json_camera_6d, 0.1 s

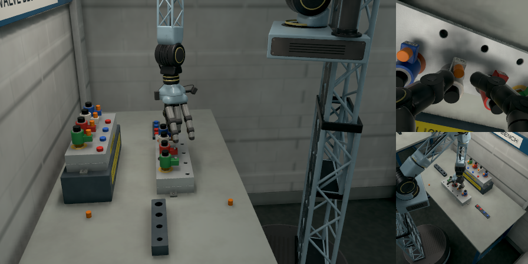R -93 -12 1403, 2 94 34, 41 30 -86, 20, tips 0 -23 175, 30 102 173, 0 21 178, -30 101 173. Base. Camera 684, 1 -92 -39
{"arm": {"position": [-0.093, -0.012, 1.403], "rotation": [0.911, -0.156, 0.382, 0.412, 0.299, -0.861], "gripper": 0.020, "thumb": [0.000, -0.023, 0.175], "index": [0.030, 0.102, 0.173], "middle": [0.000, 0.021, 0.178], "ring": [-0.030, 0.101, 0.173]}, "base": [0.000, 0.000, 0.000]}

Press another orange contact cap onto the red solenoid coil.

{"arm": {"position": [-0.076, -0.020, 1.374], "rotation": [0.915, -0.146, 0.377, 0.404, 0.305, -0.862], "gripper": 0.028, "thumb": [0.000, -0.027, 0.175], "index": [0.030, 0.118, 0.163], "middle": [0.000, 0.025, 0.178], "ring": [-0.030, 0.119, 0.161]}, "base": [0.000, 0.000, 0.000]}
